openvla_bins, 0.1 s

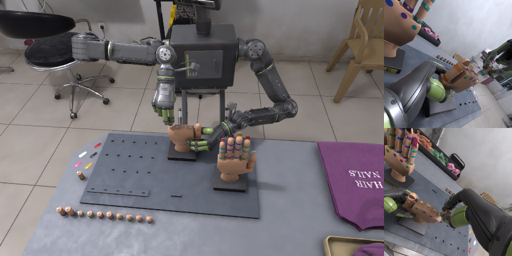R -80 -35 913, 1 72 70, -10 69 -71, 8, tips 16 34 124, 24 54 125, 6 60 126, -10 43 56, -22 42 51. L -7 43 987, -98 4 21, 11 -74 66, 22, tips 15 -28 124, 24 -65 125, 6 -65 125, -11 -43 56, -22 -41 51. Base. Camera 871, -4 -66 -75

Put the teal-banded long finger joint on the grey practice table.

128 128 128 128 128 128 0 128 128 129 128 129 128 128 128 128 128 128 128 128 128 128 128 128 128 128 128 128 18 128 128 128 128 128 128 128 128 128 128 128 128 128 128 128 128 128 128
